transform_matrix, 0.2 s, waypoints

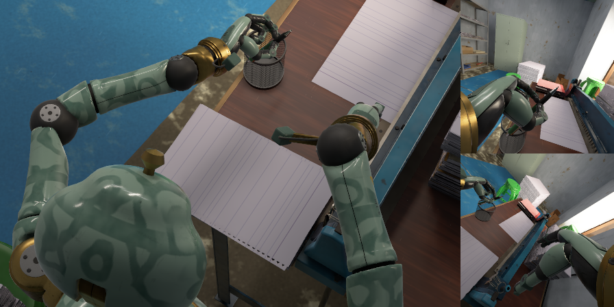R 445 -94 340, 0 0 -100, 100 0 0, 81, tips 13 -10 103, 18 89 104, 3 90 105. L 618 122 206, 50 -72 -48, -85 -52 -10, 0, tips 15 -29 90, 15 -47 92, 6 -38 52. Camera -34 -206 1309, 35 23 -91, 54 -84 -1
right matrix: 0.001 1.000 -0.002 0.445 1.000 -0.001 -0.003 -0.094 -0.003 -0.002 -1.000 0.340; gripper: 0.081; thumb: 0.013 -0.010 0.103; index: 0.018 0.089 0.104; middle: 0.003 0.090 0.105
left matrix: 0.175 -0.851 0.496 0.618 -0.457 -0.516 -0.724 0.122 0.872 -0.100 -0.479 0.206; gripper: 0.000; thumb: 0.015 -0.029 0.090; index: 0.015 -0.047 0.092; middle: 0.006 -0.038 0.052

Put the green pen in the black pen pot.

right matrix: 0.001 1.000 -0.002 0.444 1.000 -0.001 -0.002 -0.094 -0.002 -0.002 -1.000 0.340
left matrix: 0.189 -0.757 0.626 0.686 -0.226 -0.654 -0.722 0.135 0.956 -0.005 -0.295 0.206; thumb: 0.016 -0.034 0.088; index: 0.016 -0.042 0.089
